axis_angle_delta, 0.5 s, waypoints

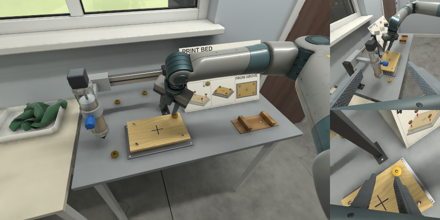R 604 -150 105, 37 1 -93, -64 -73 -26, 43. L 402 311 391, 37 -82 -44, -91 -41 0, 110. Base. Head -14 44. Camera 134 -19 573, 70 -17 -70, -24 -97 0

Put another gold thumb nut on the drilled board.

right position: 12.6 7.5 -2.1; rotation: -0.58 -0.73 0.36 37.7; gripper: 5.1
left position: 0.0 0.0 0.0
base: 0.0 0.0 0.0
